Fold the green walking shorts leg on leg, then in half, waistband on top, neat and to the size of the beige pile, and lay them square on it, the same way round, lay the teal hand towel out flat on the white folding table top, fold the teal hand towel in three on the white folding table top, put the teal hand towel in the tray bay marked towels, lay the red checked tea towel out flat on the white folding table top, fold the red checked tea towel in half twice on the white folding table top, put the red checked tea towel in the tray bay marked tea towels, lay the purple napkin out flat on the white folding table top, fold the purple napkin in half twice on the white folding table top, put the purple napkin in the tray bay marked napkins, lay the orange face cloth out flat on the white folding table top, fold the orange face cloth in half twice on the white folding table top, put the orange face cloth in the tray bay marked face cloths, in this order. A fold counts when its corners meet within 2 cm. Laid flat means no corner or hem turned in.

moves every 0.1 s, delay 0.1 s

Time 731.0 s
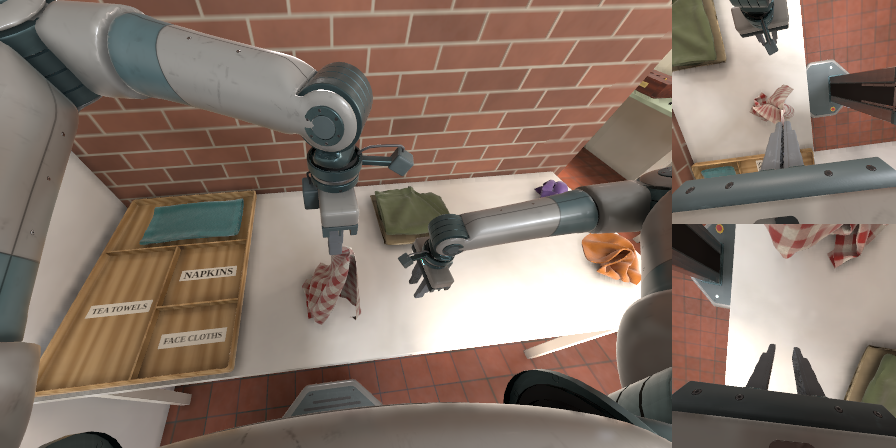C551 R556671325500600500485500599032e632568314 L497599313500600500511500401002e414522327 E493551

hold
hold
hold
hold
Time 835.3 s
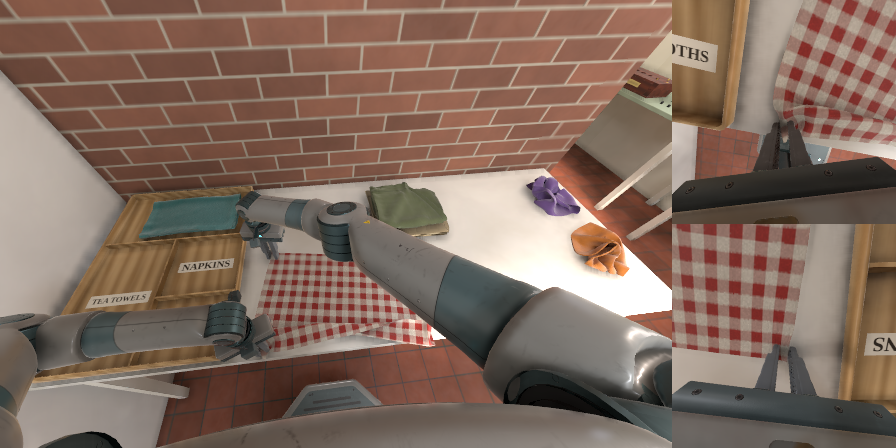C551 R440695368503600500400503506017e503597323 L445695289503600502588496546015e361613272 E493551

L501503499
hold
R503506499
R503506498500501501495 L501503499500500500494
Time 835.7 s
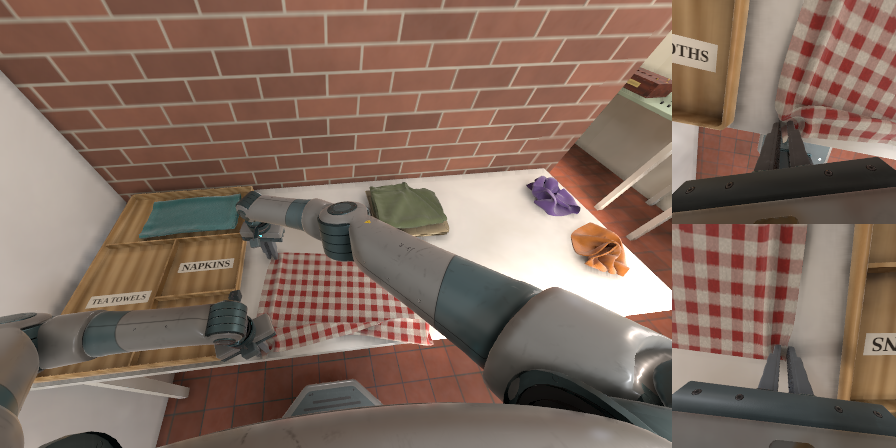C551 R439695368502600500400502505013e503597323 L445695289503600501588497547013e362613272 E493551

R503505498
hold
R503505498500500500500
R503506498500500500495 L500503500
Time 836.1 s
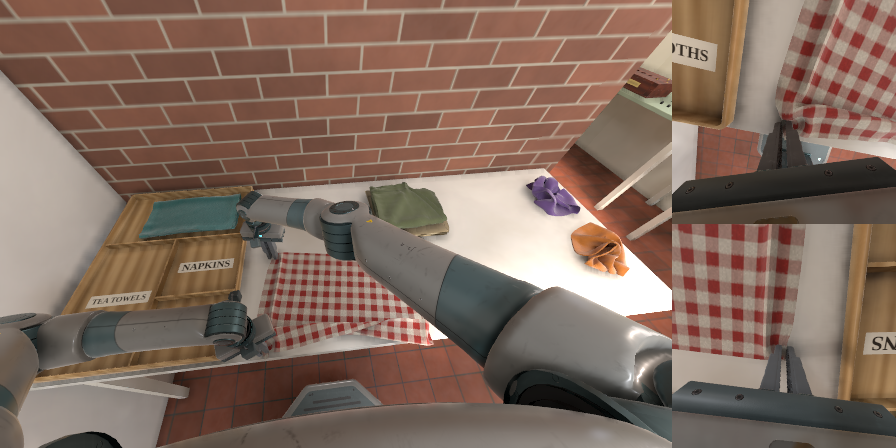C551 R439695368502600500400502506010e504597323 L445695289503600502588496547008e361613272 E493551

L499504500
hold
hold
hold
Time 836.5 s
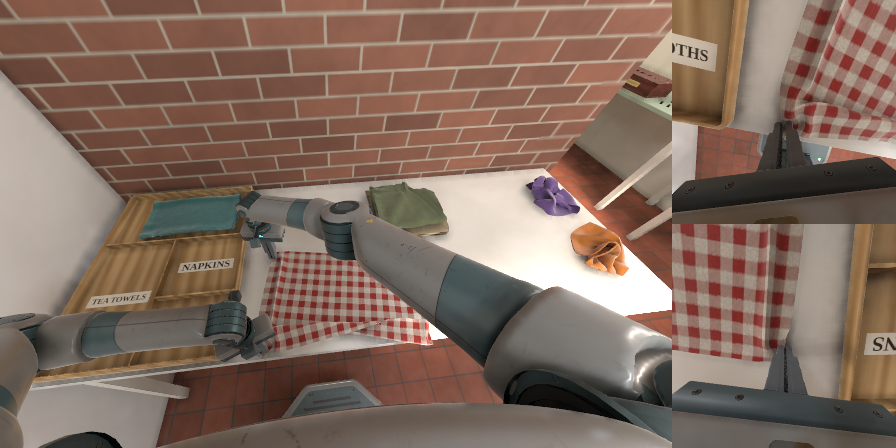C551 R440695368502600500400502506002e504597324 L445695289503600502588496547008e361613272 E493551

hold
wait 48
R501503499 L499501500
R502501498 L499498500
R501497498 L500494501500502501500
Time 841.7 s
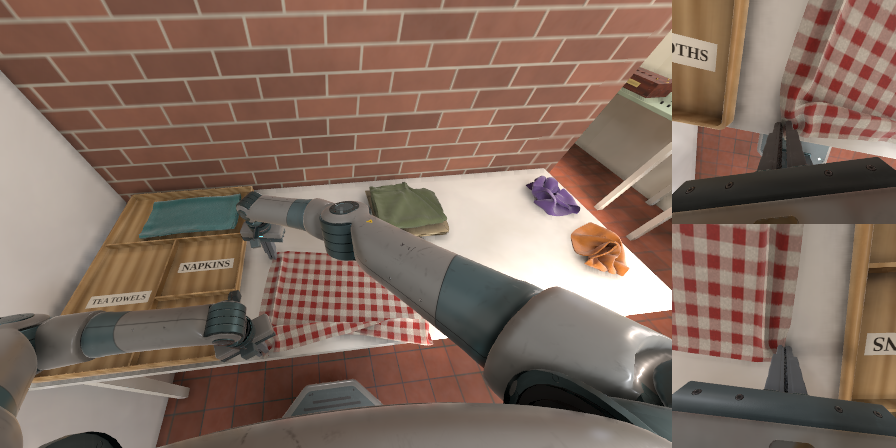C551 R440695368502600500400502506002e504597323 L445695289503600502588496546007e361613272 E493551

R501492498 L500490500500504501500
R501487498 L500486499500510501500
R503481499500501501500 L499483498500515502495e498486513
R504478500 L497481497500520502500e497483514
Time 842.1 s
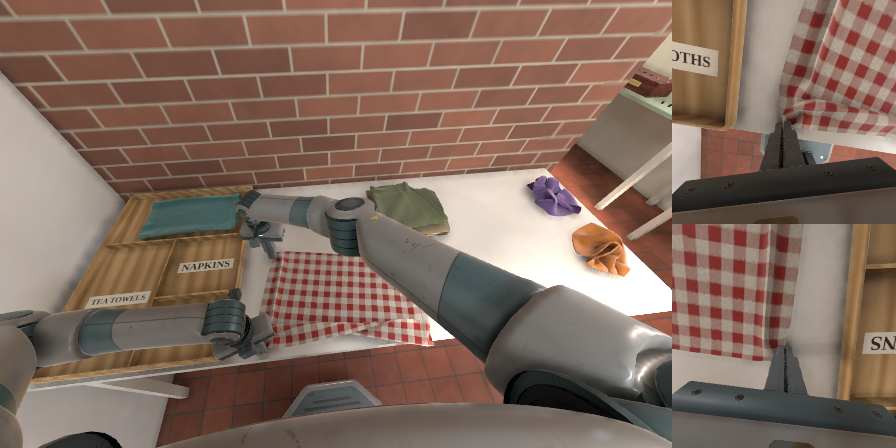C551 R440692367502600500400502506002e508596325 L445691288503600501592497539002e361611273 E493551

R505478501500502501500 L496479496499522502500
R504477502500502501500 L495478495499522502500
R504476502500502501500 L494477495499521502500
R505478502 L494479495499519502500
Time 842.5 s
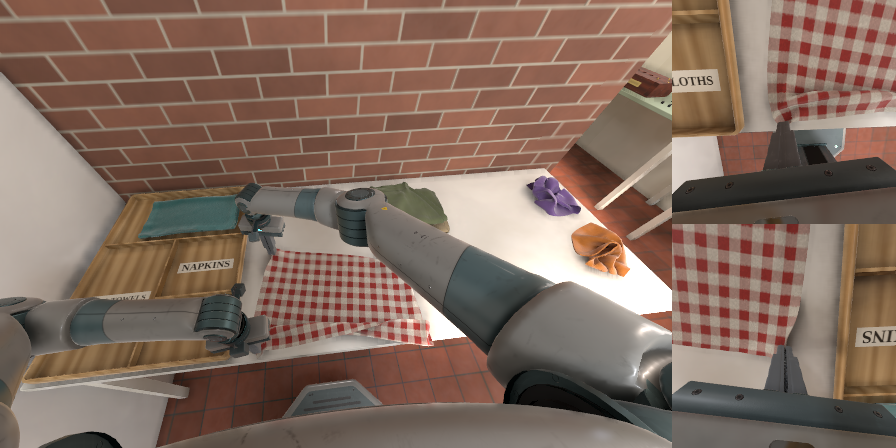C551 R441686368501600500400501508002e512594328 L443686288501600501598499519000e360607276 E493551

R505482501500501501500 L495482496500515501500
R504488501 L498488497500510501500
R503493500
hold
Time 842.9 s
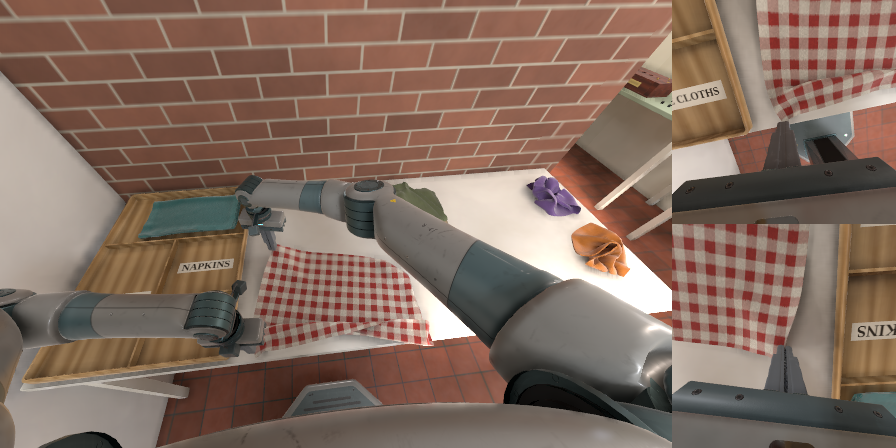C551 R442681368500600500400500509002e516591332 L442680287500600500600500503000e358603278 E493551

hold
hold
L501501499500496500514
L502503499500492500518
L503505499500487500500
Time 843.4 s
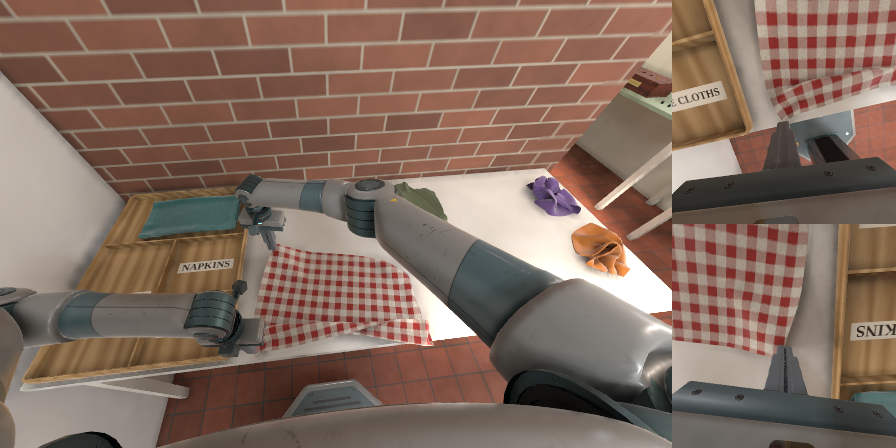C551 R442681368500600500400500509002e516591332 L442680287500600500600500504015e359603278 E493551

L505506499500483500511
L505506499500481500500
L506507499500480500505e504509497
L505506498500482500500
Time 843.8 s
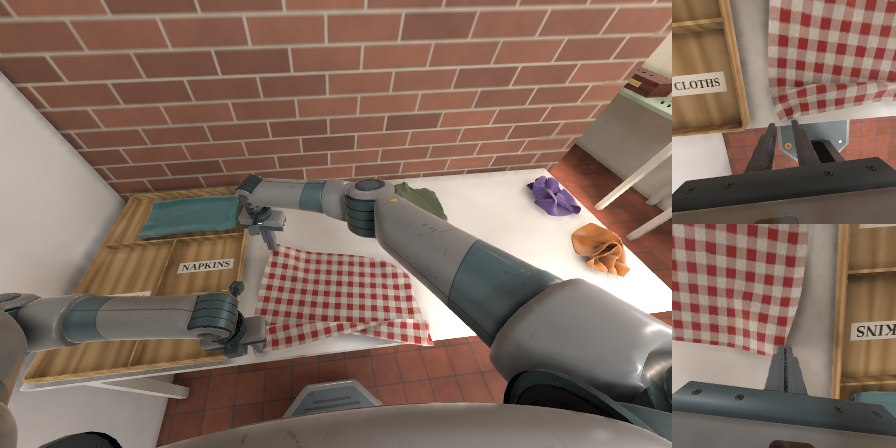C551 R442681368500600500400500509002e516591332 L442682287500600500598500519029e360605277 E493551

L505505499500486500500
L503503499500491500500
L502501499
hold
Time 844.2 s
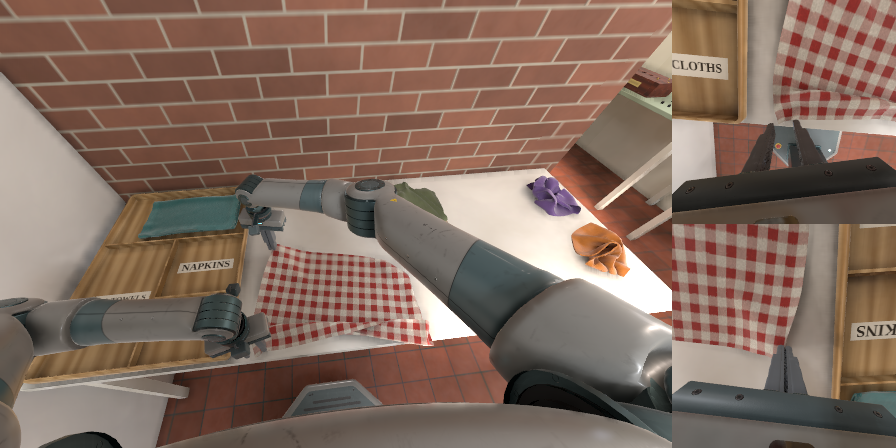C551 R442681368500600500400500509002e516591332 L444684286500600500594500535034e361608276 E493551

hold
hold
L498505502
L496511504501500500500
L495517506501500499500
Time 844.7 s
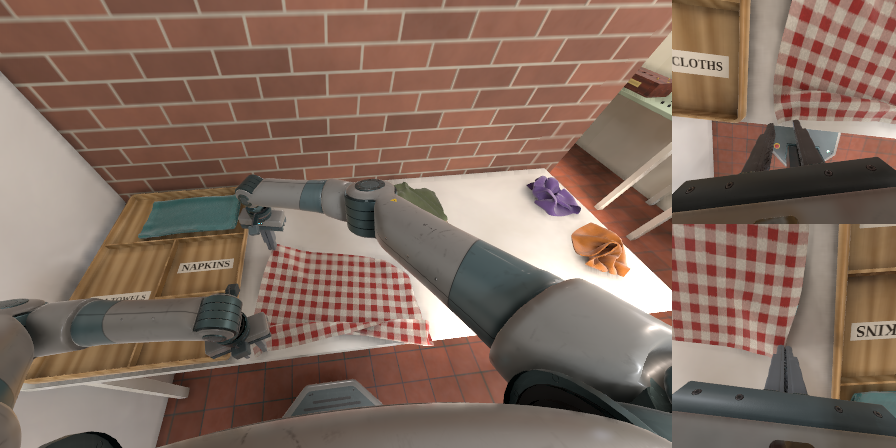C551 R442681368500600500400500509002e516591332 L443685287500600500593500537034e360608275 E493551

L496521505
L497524504
L499524502
L501520501
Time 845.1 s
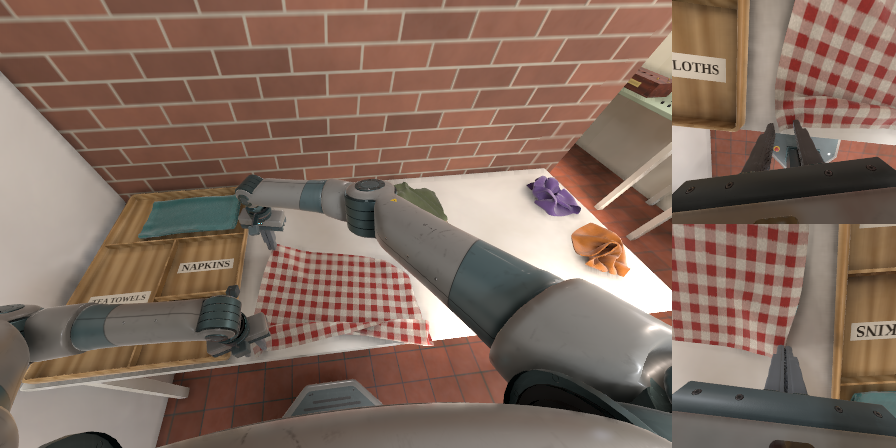C551 R442681368500600500400500509002e516591332 L442691288501600500593499537034e360609273 E493551

L501515500
hold
L501505499
L501505499500500500500
